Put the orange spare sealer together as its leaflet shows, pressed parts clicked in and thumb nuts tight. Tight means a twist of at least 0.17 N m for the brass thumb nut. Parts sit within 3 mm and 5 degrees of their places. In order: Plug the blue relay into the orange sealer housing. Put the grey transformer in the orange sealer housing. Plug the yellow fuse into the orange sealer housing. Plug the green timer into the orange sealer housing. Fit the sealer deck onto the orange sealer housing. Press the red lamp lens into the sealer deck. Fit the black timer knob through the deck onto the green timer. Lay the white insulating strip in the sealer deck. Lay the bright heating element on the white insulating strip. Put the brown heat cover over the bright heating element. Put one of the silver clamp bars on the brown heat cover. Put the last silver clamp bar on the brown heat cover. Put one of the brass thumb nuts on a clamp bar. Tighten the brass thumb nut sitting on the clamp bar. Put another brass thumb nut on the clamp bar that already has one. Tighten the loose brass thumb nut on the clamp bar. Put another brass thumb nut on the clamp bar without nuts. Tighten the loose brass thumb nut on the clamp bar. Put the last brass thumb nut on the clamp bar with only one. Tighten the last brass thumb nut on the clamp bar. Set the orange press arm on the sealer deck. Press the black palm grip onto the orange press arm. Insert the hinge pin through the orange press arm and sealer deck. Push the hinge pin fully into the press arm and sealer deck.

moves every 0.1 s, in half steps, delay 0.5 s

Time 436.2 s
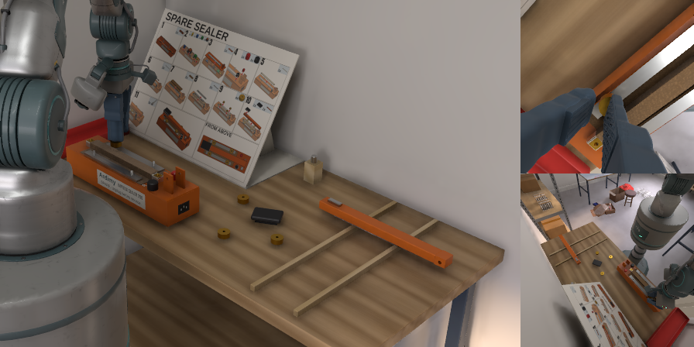C528 R429698665499600500501500400014e423561604

R500508494500432500500
R501516497500482500500
R500516500500542500500
R503516501500588500500
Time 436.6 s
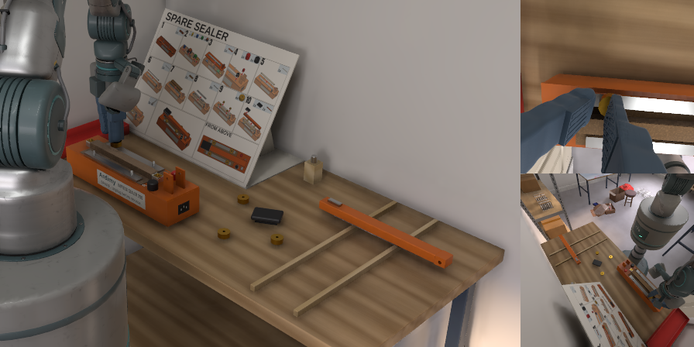C528 R428698665500600500573500432014e422561603

R502516499500610500500
R500516497500616500500
R501516496502616501500
R501516498502616501500
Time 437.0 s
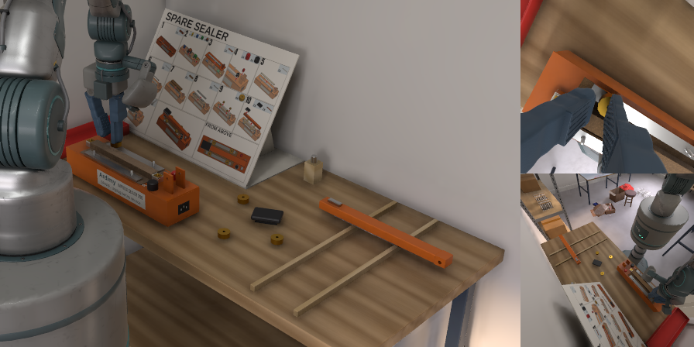C528 R428699665500600500588500453014e423561604

R500516498500616500500
R500516496500616500500
R499516496500616500500
R501516497500616500500
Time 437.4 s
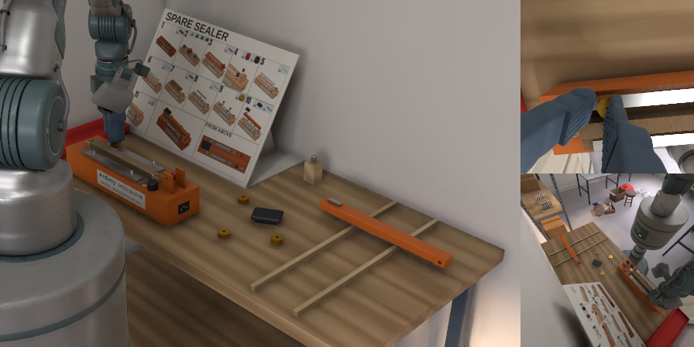C528 R429699665500600500522500402014e423562604

R501516497500616500500
R503516497501616499500
R502516497500616500500
R499516493500616500500
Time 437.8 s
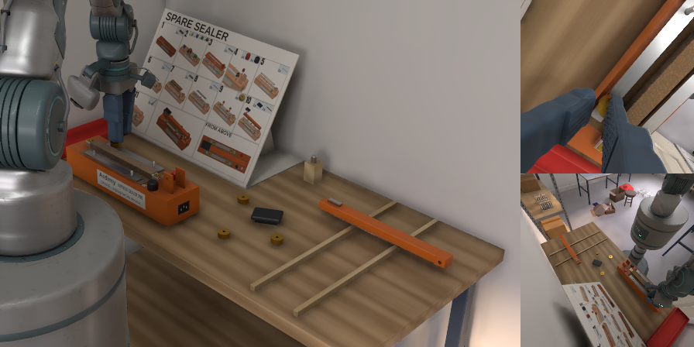C528 R429699665500600500445500417014e423562604

R497516491500616500500
R498516490500616500500
R496516491500616500500
R495516489500616500500
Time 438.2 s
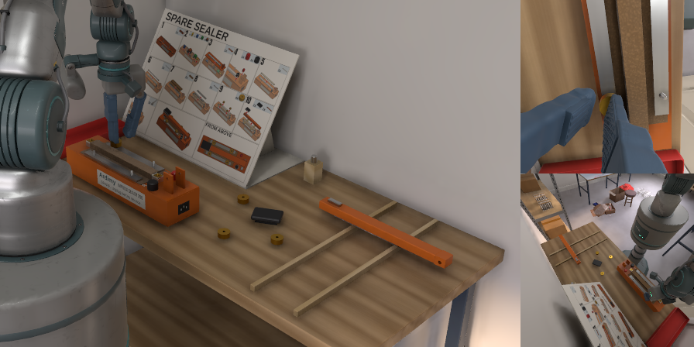C528 R430699665500600500402500482014e423562604

R493516490500616500500
R493516493500616500500
R491516495500616500500
R491516495500616500500
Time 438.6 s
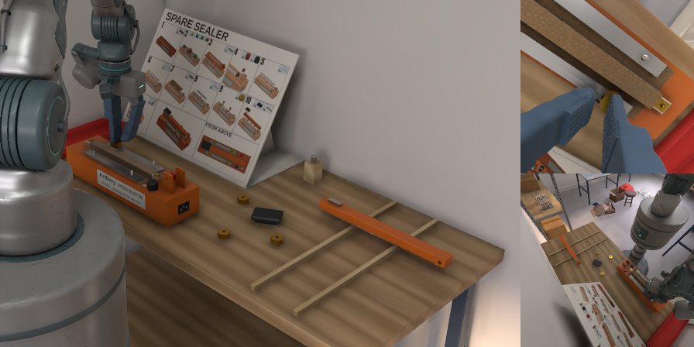C528 R430699665500600500414500551014e423561604

R492518497500616500500
R492518499500616500500
R494518500500614500500
R494518501500614500500
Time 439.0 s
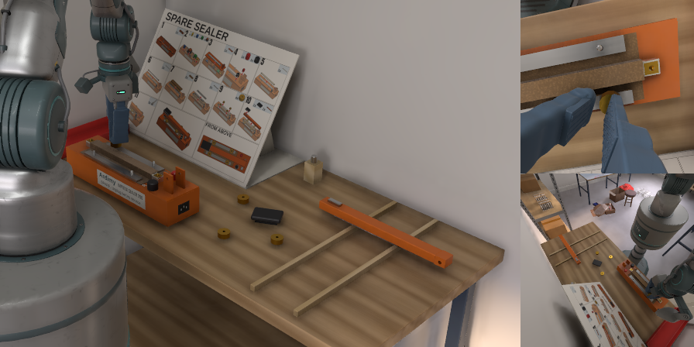C528 R429699664500600500487500599014e423561603

R496518501501616502500
R494518501500610503500
R496518500499572502500
hold
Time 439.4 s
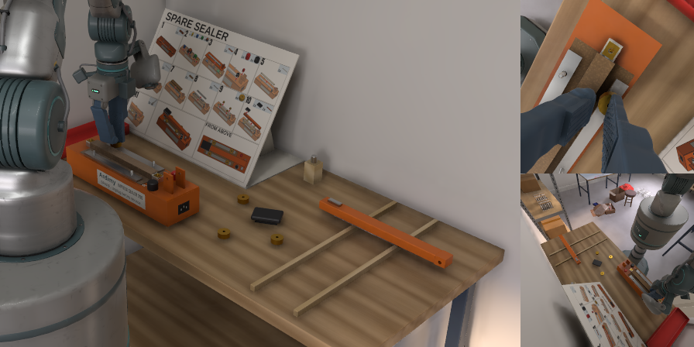C528 R428699664500600500563500578014e422561603

hold
hold
R493506495
R493496495500494502500
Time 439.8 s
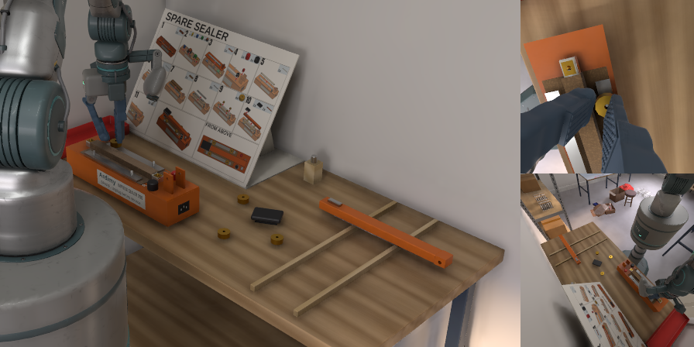C528 R429699665500600500598500520014e423561604

R495494495500458502500
R497494493502416500500
R502496492502392501500
R503496495500388500500
R502496497500388500500
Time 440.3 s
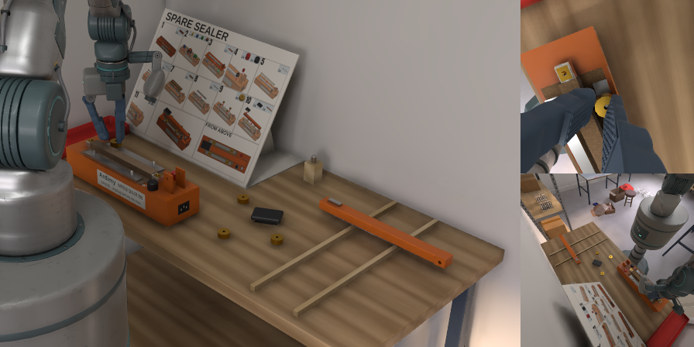C528 R428699665500600500598500518014e422561603

R502498496500386500500
R503498496500386500500
R503498497500388500500
R504498498500388500500
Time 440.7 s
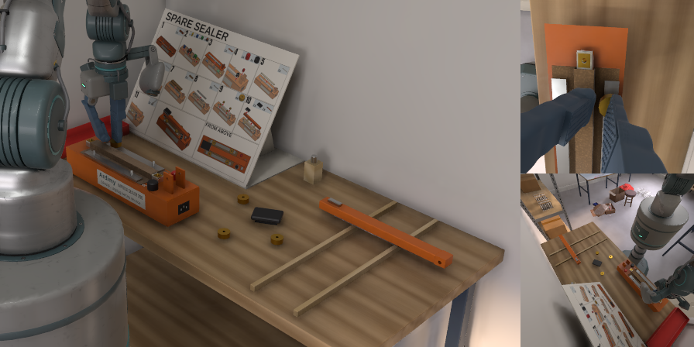C528 R428698664500600500578500563014e422560603

R502498498502388500500
R503498499502388501500
R503496499500388500500
R502496501500388500500
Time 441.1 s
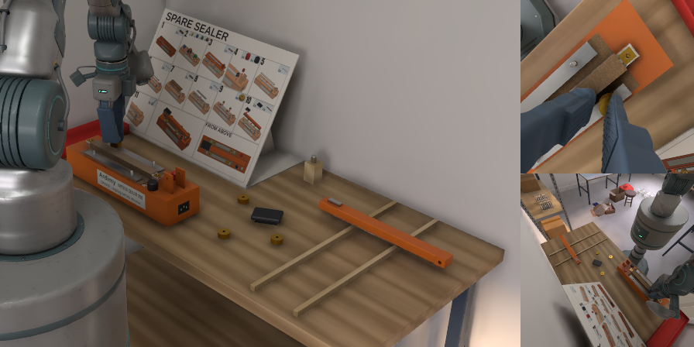C528 R428698664500600500498500600014e423560603

R500498500500388500500
R500498500500386500500
R500498500500386500500
R498498500500388500500
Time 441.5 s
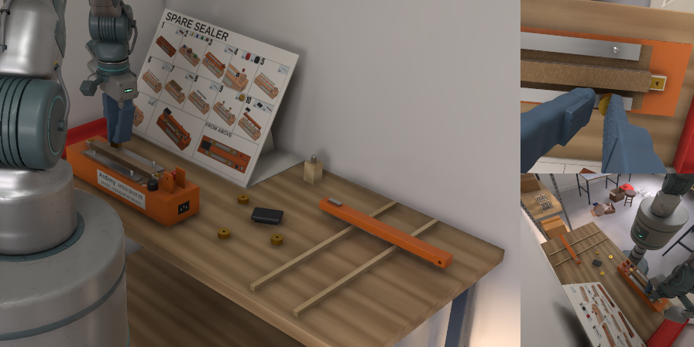C528 R429698664500600500427500568014e423560603

R498498500500388500500
R497498501500388500500
R497498501500388500500
R499498499500388500500
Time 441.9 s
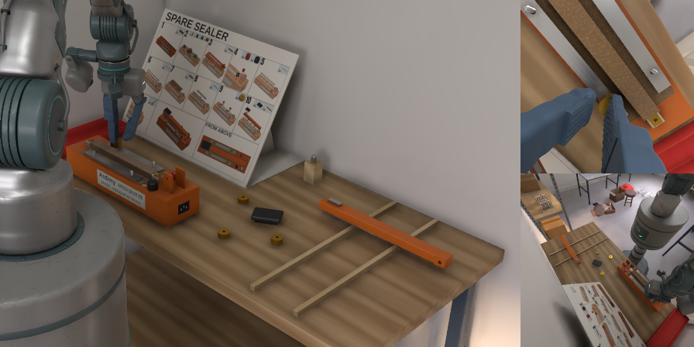C528 R429698665500600500400500493014e423561603

R498496497500388500500
R497496497500388500500
R495496497500388500500
R498498496502388500500
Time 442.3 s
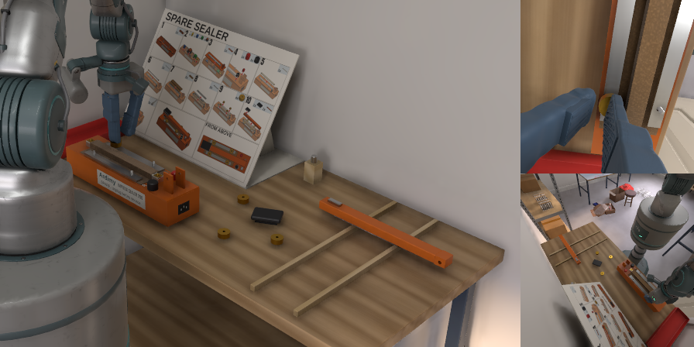C528 R429699665500600500436500424014e423561604

R499498496502388500500
R498498495501386498500
R498498496501394498500
R499508496500432500500
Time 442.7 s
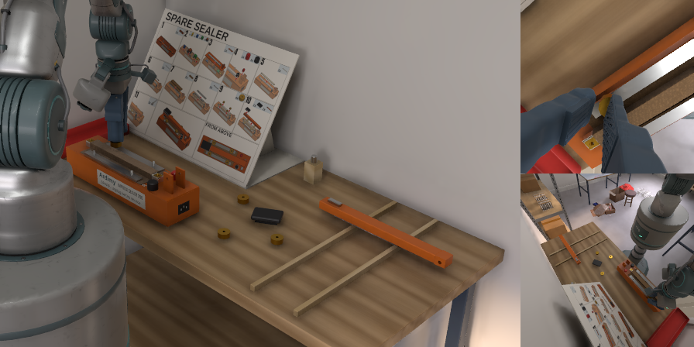C528 R428698665500600500511500401014e423561604

R501516497500482500500
R502518499500542500500
R502518499500588500500
R502518499500610500500
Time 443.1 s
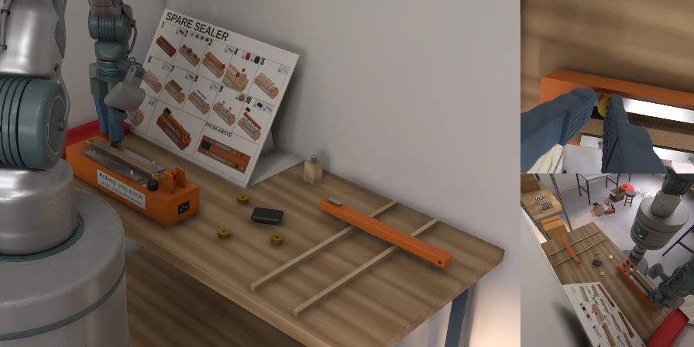C528 R428699665500600500579500439014e422561603

R501518499500616500500
R500518500500616500500
R500518500500616500500
R500518498502616500500
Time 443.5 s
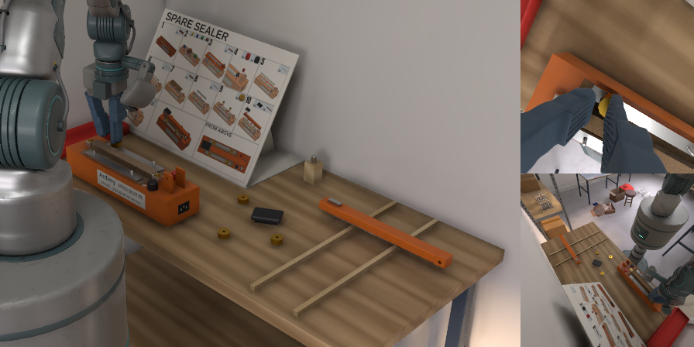C528 R428699665500600500584500446014e422561604

R502518498502616500500
R501518496500616500500
R501518493500616500500
R500518493500618500500
